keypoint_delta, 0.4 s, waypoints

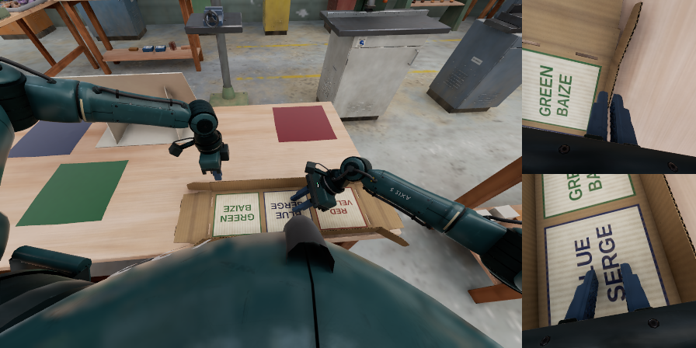R 110 546 310, -62 78 -3, -6 -1 100, 30. L -132 479 372, 1 100 -1, -7 1 100, 6. Base. Head 10 52. Camera 564, 0 79 62, 100 0 0

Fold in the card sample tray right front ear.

R500512499504504496504504505 L437514522498499494498499505 B500500500 E499500
